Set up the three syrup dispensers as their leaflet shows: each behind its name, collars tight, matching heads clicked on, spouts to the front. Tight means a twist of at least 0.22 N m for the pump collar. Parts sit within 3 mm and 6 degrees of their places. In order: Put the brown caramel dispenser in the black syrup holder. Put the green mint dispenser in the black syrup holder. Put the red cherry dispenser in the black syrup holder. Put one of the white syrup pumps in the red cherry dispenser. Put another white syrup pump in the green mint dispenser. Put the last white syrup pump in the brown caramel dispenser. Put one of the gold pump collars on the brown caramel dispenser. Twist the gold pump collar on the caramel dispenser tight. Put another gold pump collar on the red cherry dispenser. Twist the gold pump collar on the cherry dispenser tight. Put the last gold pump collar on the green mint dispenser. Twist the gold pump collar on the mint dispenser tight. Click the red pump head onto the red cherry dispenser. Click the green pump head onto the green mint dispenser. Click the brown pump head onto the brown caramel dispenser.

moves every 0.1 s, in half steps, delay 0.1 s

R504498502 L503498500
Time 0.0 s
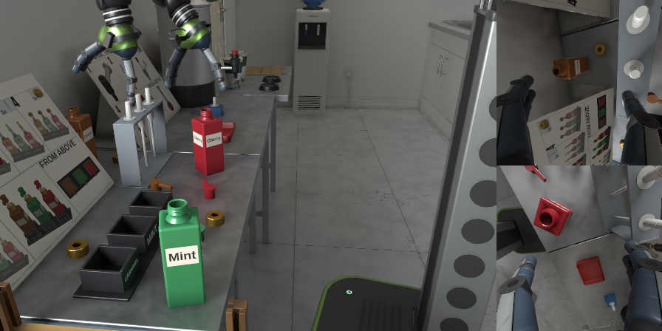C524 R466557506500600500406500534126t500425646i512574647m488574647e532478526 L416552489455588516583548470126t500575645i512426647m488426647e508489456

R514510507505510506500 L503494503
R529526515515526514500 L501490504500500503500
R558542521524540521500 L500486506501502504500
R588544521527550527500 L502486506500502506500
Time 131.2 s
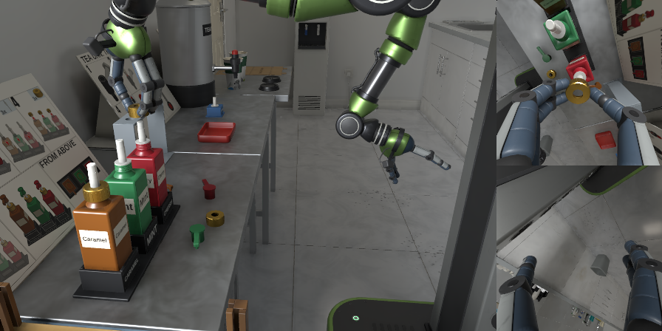C524 R615621508566574507437550560126t500425646i512574647m488574647e598507514 L449550432504600499418504557028t500523645i512478646m488477646e547498410

hold
hold
L503498500500500500500
L502504499501500502500
L502510499504500505500
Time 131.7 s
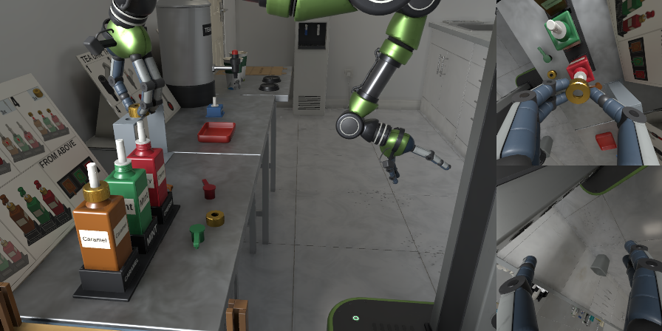C524 R615621508566574507437550560126t500425646i512574647m488574647e598507514 L449550432504600497418504557028t500523645i512478646m488477646e547498410

L502520499505500506500
L502526499
L503530500
L503530500
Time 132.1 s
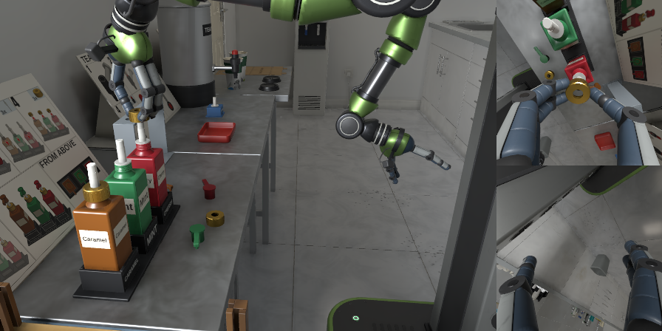C524 R615621508566574507437550560126t500425646i512574647m488574647e598507514 L449553432501600500418501557028t500523645i512478646m488477646e548499410

L503532500
L501532502
L503532500
L503528500
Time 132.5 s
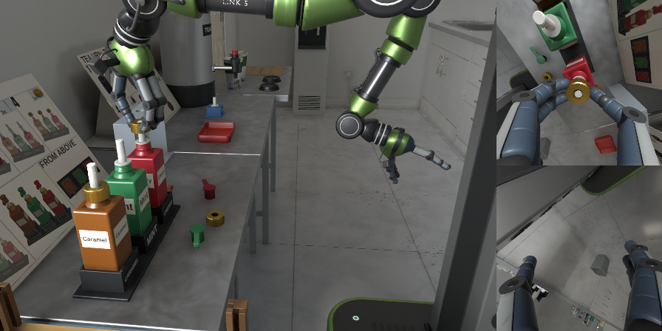C524 R615621508566574507437550560126t500425646i512574647m488574647e598507514 L449558432501600500418501557028t500523645i512478646m488477646e549499410

L503524500500506500500
L501518502500514500500
L501514502500532500500
L503510500500556500500
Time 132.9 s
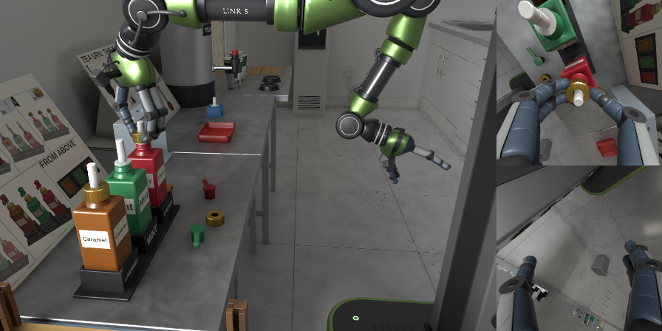C524 R615621508566574507437550560126t500425646i512574647m488574647e598507514 L449563432501600500420501560028t500522645i512478646m488477646e548499410

L503508500500582500500
L503506500500604500500
L503500500501616502500
L503500500502624499500
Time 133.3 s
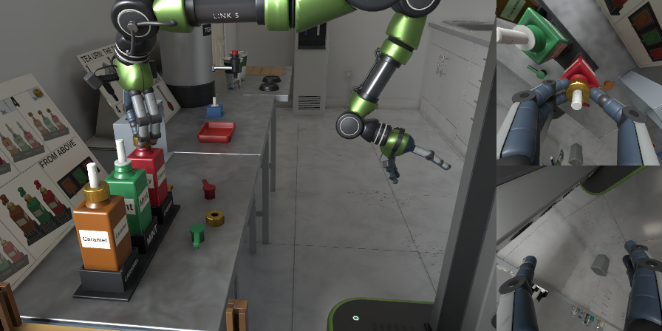C524 R615621508566574507437550560126t500425646i512574647m488574647e598507514 L449564432501600499449502586028t500523645i512478646m488477646e543496409

L504500499502626499500
L503500500502626499500
L504500499502626499500
L504500499500626497500
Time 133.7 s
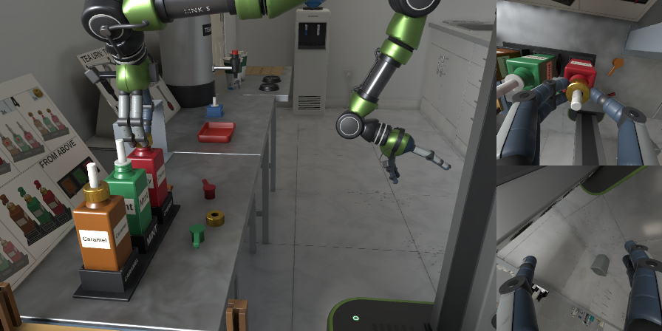C524 R615621508566574507437550560126t500425646i512574647m488574647e598507514 L450564432500600498508502600028t500523645i512478646m488478646e531488409

L506500498500606497500
L506498498500568497500
hold
hold
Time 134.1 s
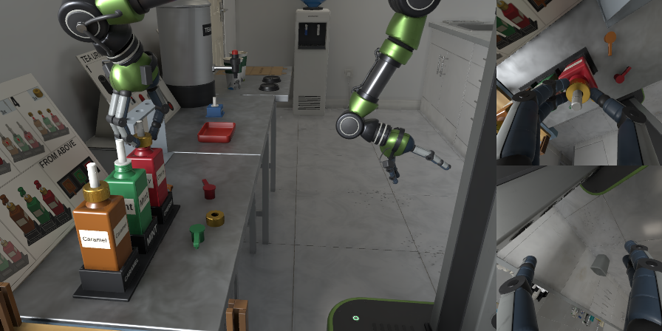C524 R615621509566574507437550559126t500425646i512574647m488574647e598507514 L450564432499600499570501572028t500523645i512478646m488478646e518476411

hold
hold
hold
L503500500t500491498i500508498m500507499
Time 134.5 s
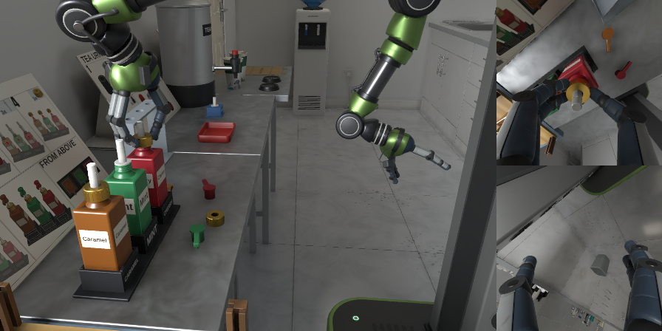C524 R615621508566574507437550560126t500425646i512574647m488574647e598507514 L450564432500600499573501568028t500523645i512478646m488478646e517475412

Lt500497499i500503499m500502499
Lt500501500i500499500m500499500
Lt500502500i500498500m500498500
Lt500503500i500497500m500497500
Lt500503500i500496500m500496500
Li500497500m500498500
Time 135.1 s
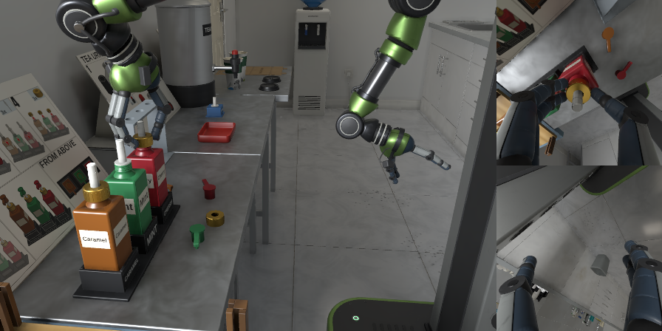C524 R615621508566574507437550560126t500425646i512574647m488574647e598507514 L450565432500600499573501569034t500526645i512475646m488475646e516475412

hold
L503498500498494501500t500501500
L501498502494464505500t500501500m500499500
L503498503488430511500
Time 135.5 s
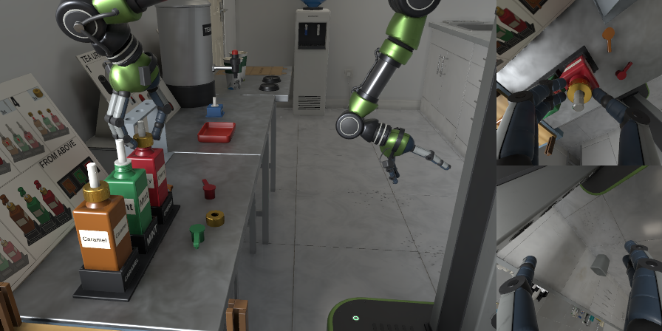C524 R615621508566574507437550560126t500425646i512574647m488574647e598507514 L450565432500600499572501569038t500528645i512473646m488473646e517475412

L504498505482400513500t500501500
L504496505478380511500
L503496503480366507500
L500496503487360503500
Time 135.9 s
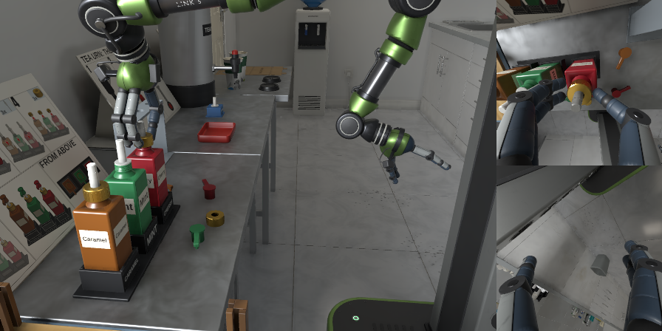C524 R615621508566574507437550560126t500425646i512574647m488574647e598507514 L450565432498599486524514596039t500529645i512473646m488473646e529487412

L498498501494358502500
L497498500498358501500
L499500498501358502500
L499498498501358502500
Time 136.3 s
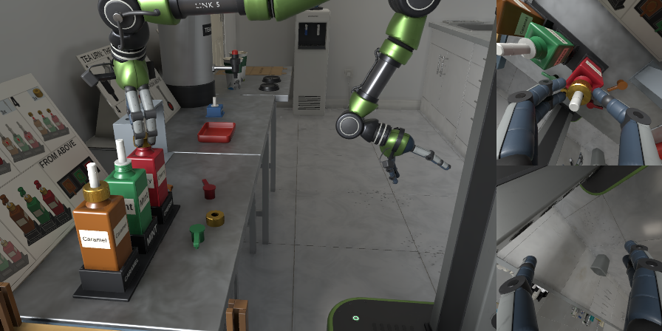C524 R615621508566574507437550560126t500425646i512574647m488574647e598507514 L449564432510598485447519583039t500529645i512473646m488473646e537492412

L499498498501382504500
L498498501501426504500
hold
hold
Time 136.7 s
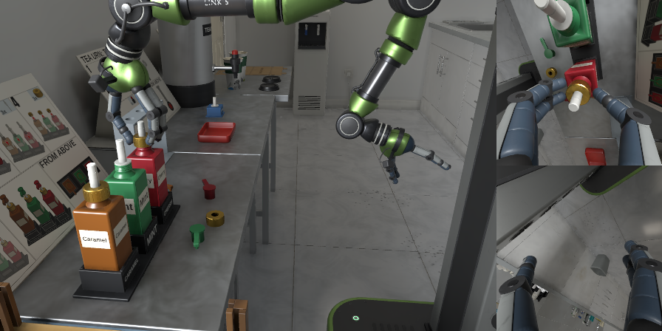C524 R615621508566574507437550560126t500425646i512574647m488574647e598507514 L449565432516599493409517538039t500529645i512473646m488473646e540494413

hold
hold
Lt500496500i500504500m500504500
Lt500495500i500505500
Lm500504500
